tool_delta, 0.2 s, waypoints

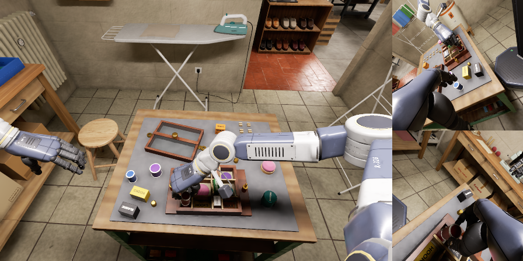R -34 596 256, 0 100 1, -97 0 -24, 15, tips 15 26 124, 15 66 125, 7 45 63, -10 42 56, -22 42 50. L -396 486 283, 0 100 0, -100 0 -6, 96, tips 15 12 123, 21 -106 124, 4 -106 125, -13 -107 122, -28 -104 102. Base. Camera 697, 0 74 67, 100 0 0

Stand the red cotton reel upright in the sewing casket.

R499500506500501500486t501514496i502488497m500500500r499500501l500500500 L500500500 B500500500
